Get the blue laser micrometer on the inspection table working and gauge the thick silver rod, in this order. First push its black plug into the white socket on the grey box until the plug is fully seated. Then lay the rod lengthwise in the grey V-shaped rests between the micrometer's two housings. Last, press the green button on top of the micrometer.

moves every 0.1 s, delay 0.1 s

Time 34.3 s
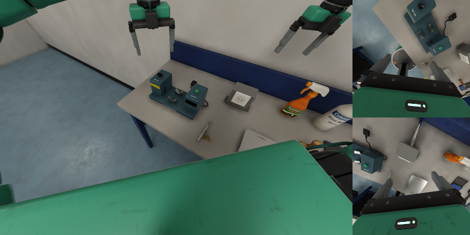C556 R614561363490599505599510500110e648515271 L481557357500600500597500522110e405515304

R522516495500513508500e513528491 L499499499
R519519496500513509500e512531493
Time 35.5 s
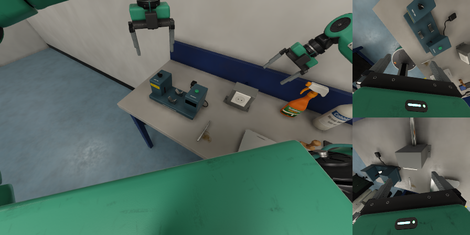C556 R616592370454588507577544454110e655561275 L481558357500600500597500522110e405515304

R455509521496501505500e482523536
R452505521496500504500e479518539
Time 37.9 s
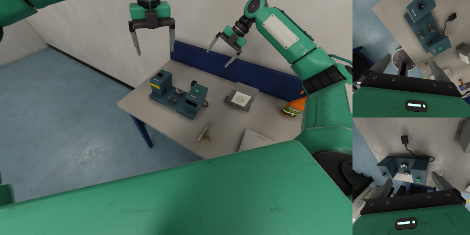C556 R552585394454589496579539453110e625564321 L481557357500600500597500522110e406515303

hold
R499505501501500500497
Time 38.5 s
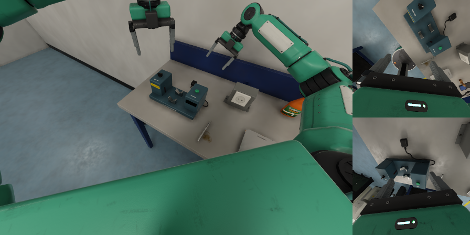C556 R553593397454589496579539453090e624567321 L481557357500600500597500522110e406515303

R501544516500500499491
R501544516
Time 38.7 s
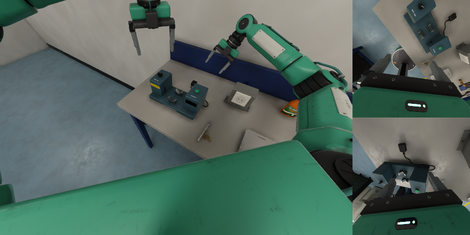C556 R553603401454588495580539454081e622570322 L481557357500600500597500522110e406515303

R500544516501500500492e486513507
R501544516
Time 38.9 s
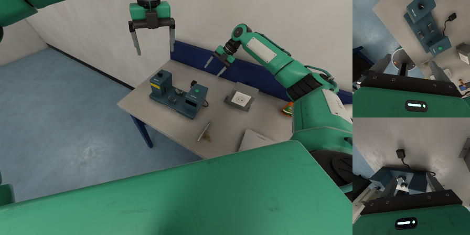C556 R553613405454589495580539454073e620574323 L481557357500600500597500522110e406515303

R502540515501500500497
R501531510
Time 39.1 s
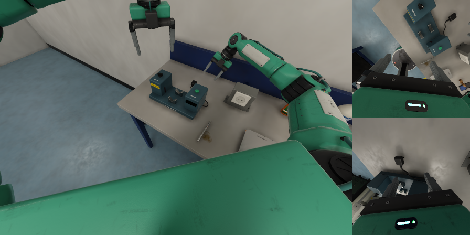C556 R554622408454589495580539454070e617576324 L481557357500600500597500522110e406515303

R500519506
R499508502
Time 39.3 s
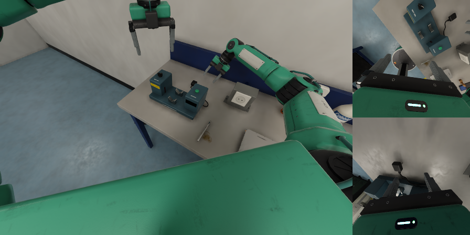C556 R554628411454589496580539454070e614579325 L481557357500600500597500522110e406515303

hold
hold
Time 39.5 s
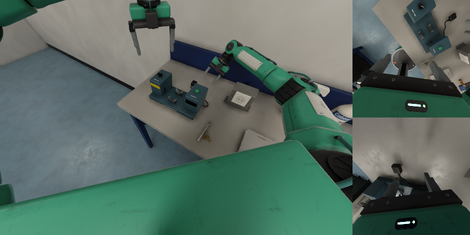C556 R554630411454589496580539454070e613580326 L481557357500600500597500522110e406515303

hold
R493500502499501497500
R485503506497501494500
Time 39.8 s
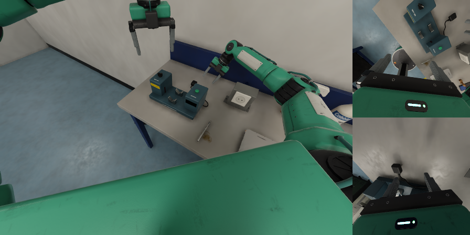C556 R554630411454589496580539454070e613580326 L481557357500600500597500522110e406515303

R472507511494500490500
R463510515492500487497
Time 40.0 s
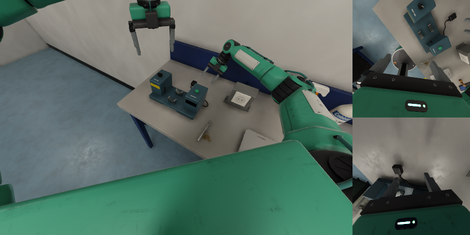C556 R551631413457590494581535453070e609580329 L481557357500600500597500522110e405515303

R460513515492501486500
R465516513494501487493
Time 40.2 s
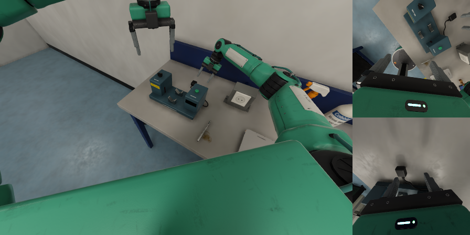C556 R544633416465593488584525451067e596579335 L481557357500600500597500522110e405515303

R476519505496500491500
R487520498499500496497
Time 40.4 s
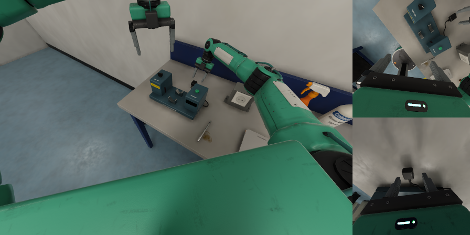C556 R536637419474595484585514449060e582577339 L481557357500600500597500522110e406515303

R495517495
R497511496
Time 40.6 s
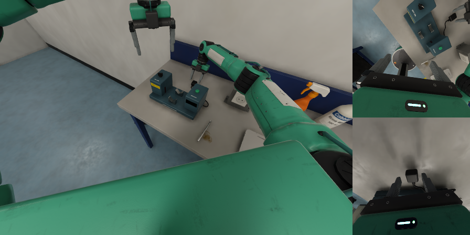C556 R533642419478596482585510449057e576578340 L481557357500600500597500522110e407515303

hold
hold
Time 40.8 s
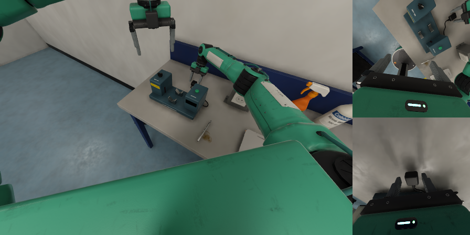C556 R532644419477596482585511449057e575580340 L481557357500600500597500522110e406515303

hold
R500499497500500500460
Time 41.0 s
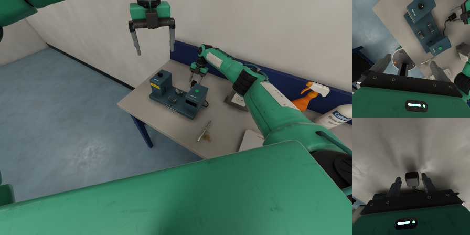C556 R532645419478596482585511449057e575580340 L481557357500600500597500522110e406515303

R500499497500500500460
R500499498500500500460
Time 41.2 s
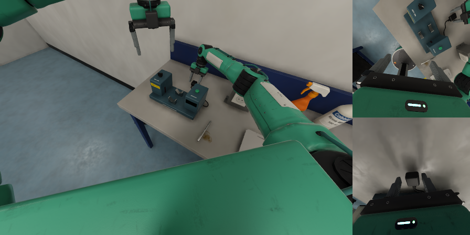C556 R532645419478596482585511449053e575580340 L481557357500600500597500522110e406515303

R499498498500500500490
R499498498500500500490
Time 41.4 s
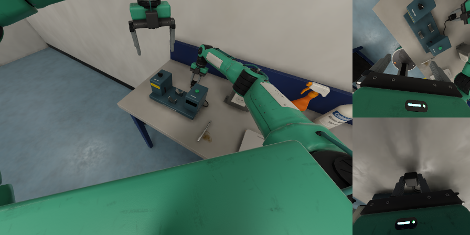C556 R532645419477596482585511449037e575580340 L481557357500600500597500522110e406515303

R500498498500500500490
hold
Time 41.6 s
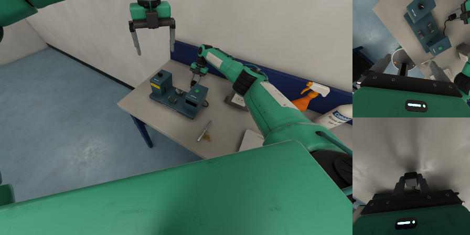C556 R532645419477596482585511449037e575580340 L481557357500600500597500522110e406515303

hold
hold
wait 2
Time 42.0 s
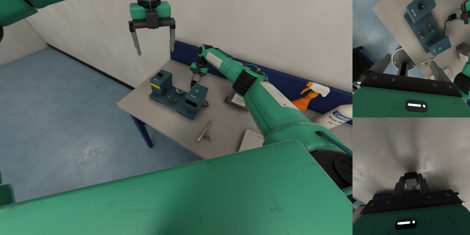C556 R532645419477596482585511449037e575580340 L481557357500600500597500522110e406515303

hold
hold
R499498497
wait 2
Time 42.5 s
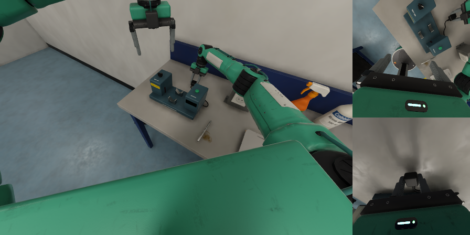C556 R532645419477596482585511449037e575580340 L481557357500600500597500522110e406515303

hold
R501490497502500499500
R502480495504501497500e516490501
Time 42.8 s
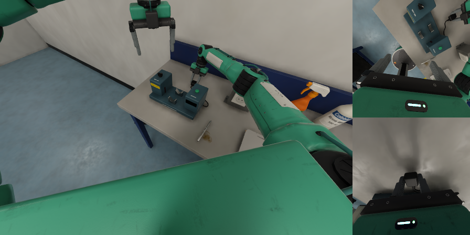C556 R532645419477596482585511449037e575580340 L481557357500600500597500522110e406515303

R506468491507501495500
R511462486510501493500
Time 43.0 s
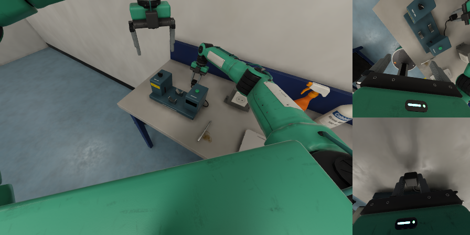C556 R533643418479596484586511449037e580578339 L481557357500600500597500522110e406515303

R518470479512501491500
R522485472513501490500
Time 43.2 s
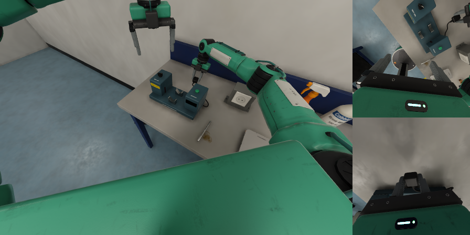C556 R535633416484599493585510449037e590575338 L481557357500600500597500522110e406515303

R524492469514500490500
R525493468515500489500
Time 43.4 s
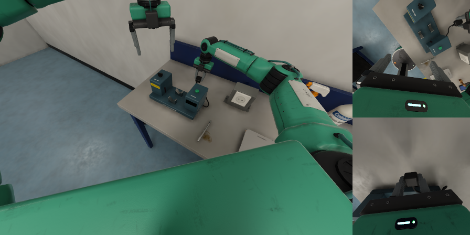C556 R540630411492600503586509449036e601573334 L481557357500600500597500522110e406515303

R524494468515501489500
R524494468515501489500
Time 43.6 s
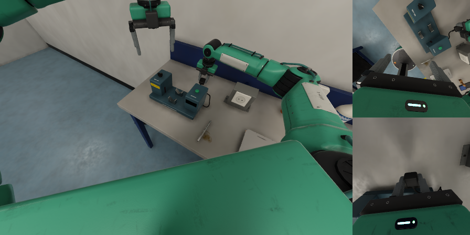C556 R545629404499599515586508450036e611572329 L481557357500600500597500522110e406515303

R525494468514501489500e529493480
R525494469515501489500e528493479
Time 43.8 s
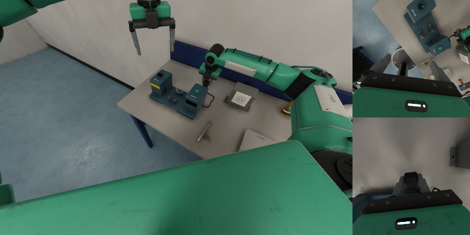C556 R550628398507596526586507450036e619571324 L481557357500600500597500522110e406515303

R524495469515501489500e524496480
R524497469515501489500e522499480
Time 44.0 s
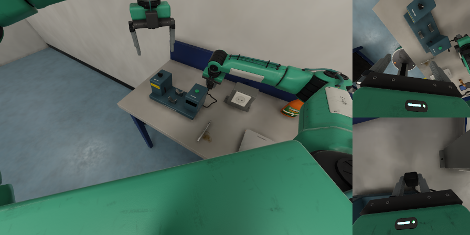C556 R556626391515592537586506450036e625570319 L481557357500600500597500522110e406515303

R524498469515501489500
R524498469515501489500
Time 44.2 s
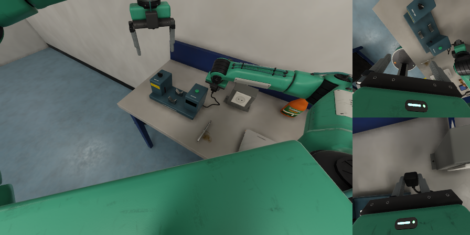C556 R560626387521587544586505450036e630569315 L481557357500600500597500522110e406515303

R524498469515501489500
R524498469515501489500
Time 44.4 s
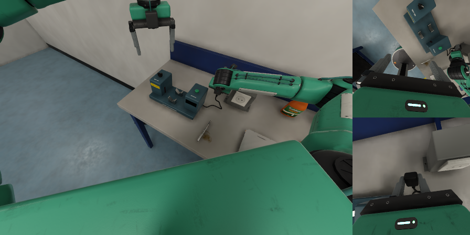C556 R567626379529578556586504449036e635569310 L481557357500600500597500522110e406515303

R524499469515502489500
R523499469515502489500
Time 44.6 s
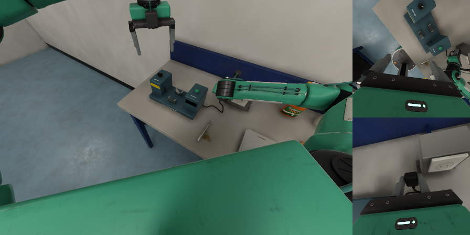C556 R572625372535568564586503449036e638570306 L481557357500600500597500522110e406515303

R523500469515501489500e509502486
R523500470515501488500
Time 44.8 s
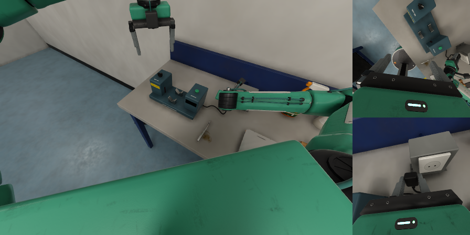C556 R577625366541558570586502448036e641571302 L481557357500600500597500522110e406515304

R523502477515502488500
R521504485514502490500
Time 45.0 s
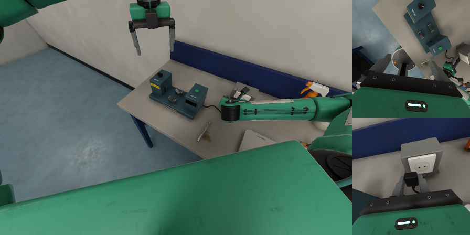C556 R581625361544549575586502448036e643571299 L481557357500600500597500522110e406515304

R515505497511501492500
R509505504506500495500
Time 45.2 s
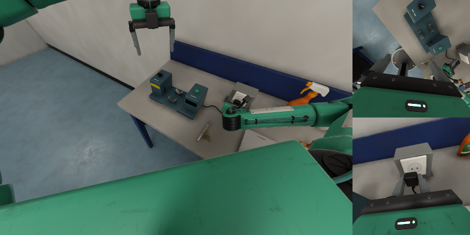C556 R587626356550534580585501447036e644573297 L481557357500600500597500522110e406515304

R504502504502500497500
R501500501
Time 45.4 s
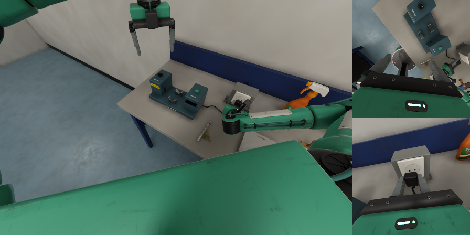C556 R589628357551528582585500447036e644574296 L481557357500600500597500522110e406515304

hold
hold
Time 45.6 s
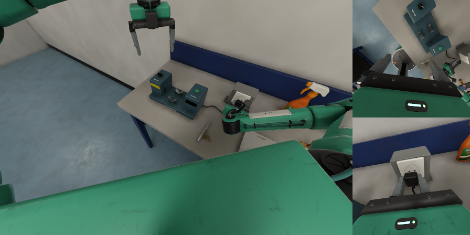C556 R589628358551527582585500447036e644574296 L481557357500600500597500522110e406515304

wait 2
R499499500
hold
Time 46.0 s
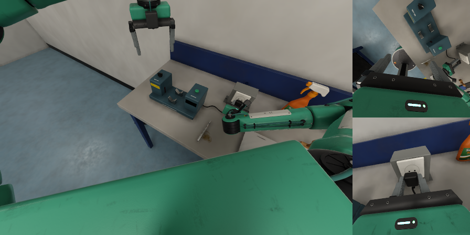C556 R589628358551527582585500447036e644574297 L481557357500600500597500522110e406515304

R499499500
hold
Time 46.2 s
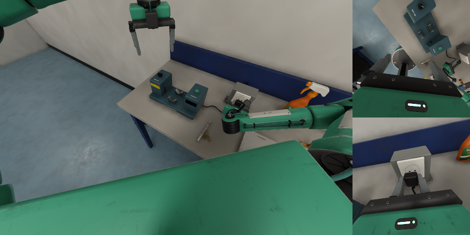C556 R589628358551527582585500447036e644574297 L481557357500600500597500522110e406515304

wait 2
R501500500501499500500
R503502501501498501500
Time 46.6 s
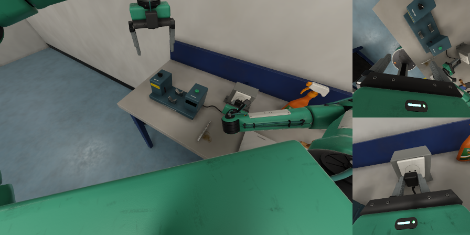C556 R589628358551527582585500447036e644574297 L481557357500600500597500522110e406515304

R506503504500496501500
R508503506500495501500
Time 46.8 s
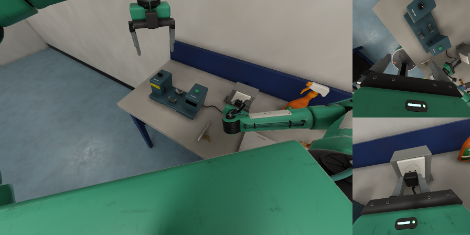C556 R590629359550527583586501448036e644574296 L481557357500600500597500522110e406515304

R507501507500496501500
R507500508
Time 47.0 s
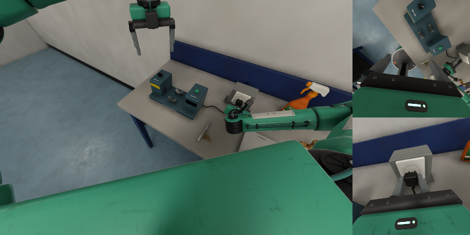C556 R591629360547528584587501451036e646573293 L481557357500600500597500522110e406515304

R506499509
R506499510
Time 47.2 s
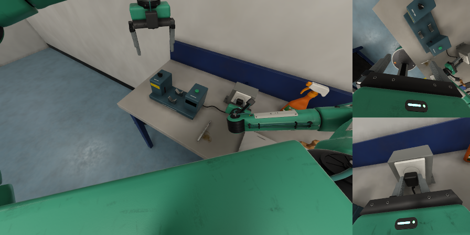C556 R593630362545528585588502453036e647572292 L481557357500600500597500522110e406515304

R507499512
R507499512
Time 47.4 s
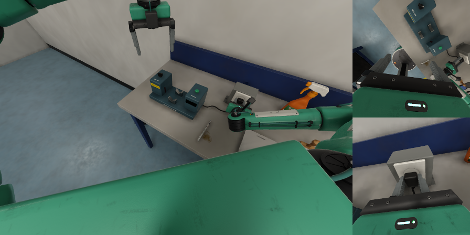C556 R594630364545529585588502453035e648571292 L481557357500600500597500522110e406515304

R508499514
R509499515
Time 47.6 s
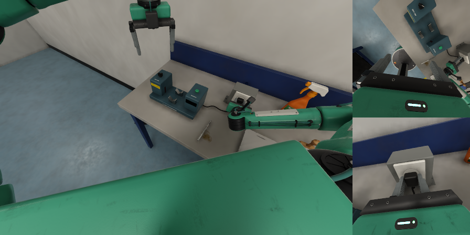C556 R594630365545529584588501453035e648571293 L481557358500600500597500522110e406515305

R509499515
hold
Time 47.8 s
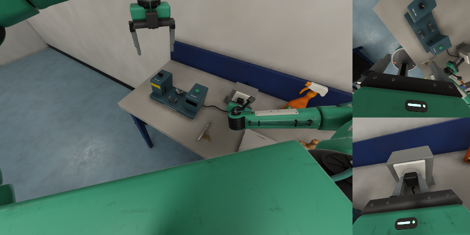C556 R595630366545529584588501452035e648571293 L481557358500600500597500522110e407516306

R507499512
R505499509
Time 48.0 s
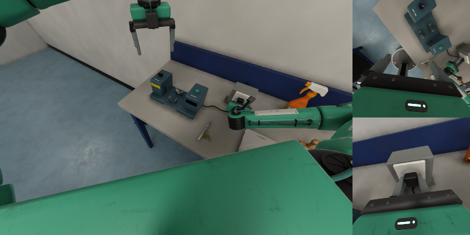C556 R595630366546529584588501452035e648571293 L481557358500600500597500522110e407516306

R503499506
R502499504
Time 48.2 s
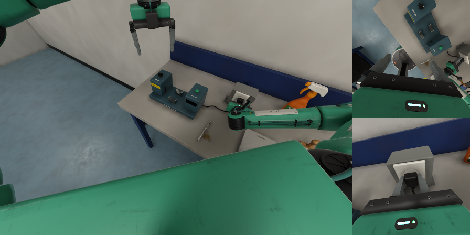C556 R595630365546529584588501452035e648571293 L481557358500600500597500522110e407516305

R501499503
hold
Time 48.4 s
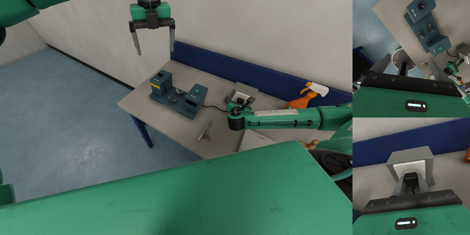C556 R594630365546529584588501452035e648571293 L481557358500600500597500522110e406516305

hold
R502499504501500500500
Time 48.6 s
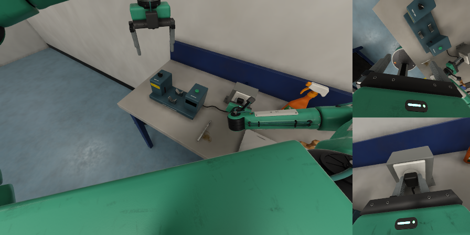C556 R594630364546528584588501452035e647572292 L481557358500600500597500522110e406515304

R502499505501501500500
R504499507500502499500
